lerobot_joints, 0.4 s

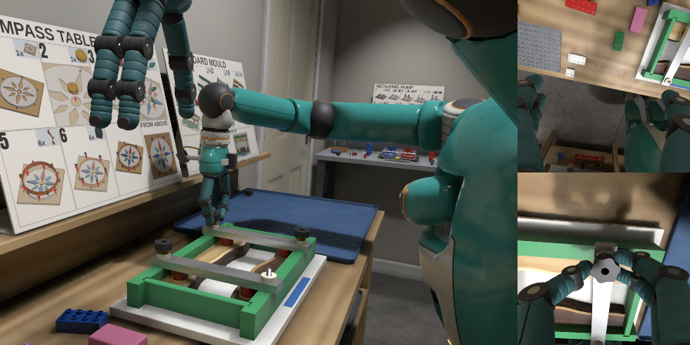R joints 95 42 -62 78 86 -98 148, 550 -103 961, -1 0 -100, -4 -100 0, 22, tips 0 -20 145, 12 19 146, -12 19 146. L joints 117 80 -68 83 -71 115 -54, 470 337 1200, 0 0 -100, 0 -100 0, 126, tips 0 75 145, 12 -74 147, -12 -74 147. Torso joints 457. Base. Camera 298 702 1218, 19 -96 -19, -98 -20 5
{"right_j1.pos": 94.7, "right_j2.pos": 41.7, "right_j3.pos": -61.9, "right_j4.pos": 78.4, "right_j5.pos": 86.0, "right_j6.pos": -98.0, "right_j7.pos": 148.3, "right_grip.pos": 18, "right_thumb_x.pos": 0.0, "right_thumb_y.pos": -20.4, "right_thumb_z.pos": 145.1, "right_index_x.pos": 11.5, "right_index_y.pos": 19.1, "right_index_z.pos": 146.0, "right_middle_x.pos": -11.5, "right_middle_y.pos": 18.8, "right_middle_z.pos": 146.3, "left_j1.pos": 117.3, "left_j2.pos": 79.6, "left_j3.pos": -67.9, "left_j4.pos": 83.4, "left_j5.pos": -70.8, "left_j6.pos": 115.3, "left_j7.pos": -54.2, "left_grip.pos": 100, "left_thumb_x.pos": 0.0, "left_thumb_y.pos": 75.1, "left_thumb_z.pos": 145.5, "left_index_x.pos": 11.5, "left_index_y.pos": -74.1, "left_index_z.pos": 146.5, "left_middle_x.pos": -11.5, "left_middle_y.pos": -74.1, "left_middle_z.pos": 146.5, "t1.pos": 456.6, "forward.pos": 0.0, "left.pos": 0.0, "turn_left.pos": 0.0}

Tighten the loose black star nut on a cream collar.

{"right_j1.pos": 94.6, "right_j2.pos": 41.8, "right_j3.pos": -61.7, "right_j4.pos": 78.5, "right_j5.pos": 85.7, "right_j6.pos": -98.1, "right_j7.pos": 151.4, "right_grip.pos": 6, "right_thumb_x.pos": 0.0, "right_thumb_y.pos": -12.3, "right_thumb_z.pos": 143.1, "right_index_x.pos": 11.5, "right_index_y.pos": 14.3, "right_index_z.pos": 145.0, "right_middle_x.pos": -11.5, "right_middle_y.pos": 12.8, "right_middle_z.pos": 145.3, "left_j1.pos": 117.2, "left_j2.pos": 79.5, "left_j3.pos": -67.9, "left_j4.pos": 83.4, "left_j5.pos": -70.8, "left_j6.pos": 115.3, "left_j7.pos": -54.2, "left_grip.pos": 100, "left_thumb_x.pos": 0.0, "left_thumb_y.pos": 75.1, "left_thumb_z.pos": 145.4, "left_index_x.pos": 11.5, "left_index_y.pos": -74.1, "left_index_z.pos": 146.5, "left_middle_x.pos": -11.5, "left_middle_y.pos": -74.1, "left_middle_z.pos": 146.5, "t1.pos": 456.8, "forward.pos": -0.1, "left.pos": -0.2, "turn_left.pos": 0.0}
